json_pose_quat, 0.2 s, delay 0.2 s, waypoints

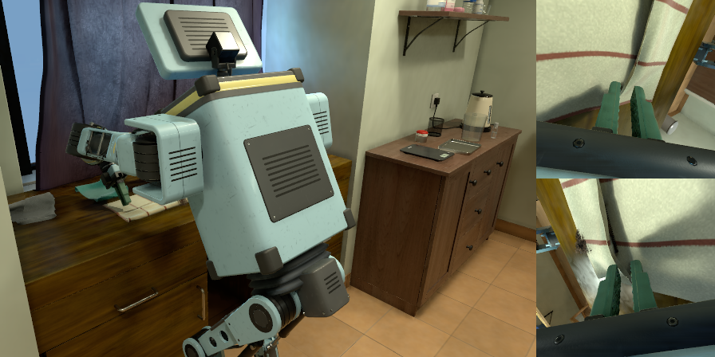R 516 -83 795, -63 0 -77, 77 0 -63, 14. L 517 111 796, -64 0 -77, -77 0 64, 14. Base. Camera -731 745 1399, 63 -69 -36, -73 -69 4
{"right": {"position": [0.516, -0.083, 0.795], "rotation": [0.239, -0.664, -0.667, 0.237], "gripper": 0.014}, "left": {"position": [0.517, 0.111, 0.796], "rotation": [0.240, 0.666, -0.663, -0.241], "gripper": 0.014}, "base": [0.000, 0.000, 0.000]}

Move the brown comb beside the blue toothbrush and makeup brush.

{"right": {"position": [0.494, -0.076, 0.829], "rotation": [0.133, -0.693, -0.695, 0.138]}, "left": {"position": [0.496, 0.103, 0.829], "rotation": [0.134, 0.696, -0.692, -0.139]}}
